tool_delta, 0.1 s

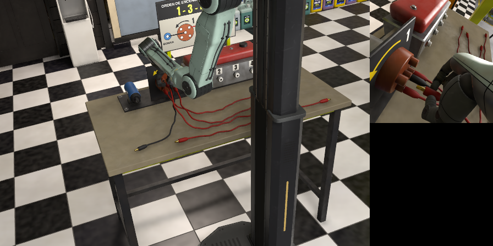R -171 944 1755, -25 97 9, 93 21 31, 4, tips 22 40 128, 24 71 130, 8 54 75, -13 51 67. Base. Camera 1074, -5 55 83, 100 9 0

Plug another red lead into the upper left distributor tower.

R507500506500501499496t501509496i502492496m500500500r500500500 B500500500
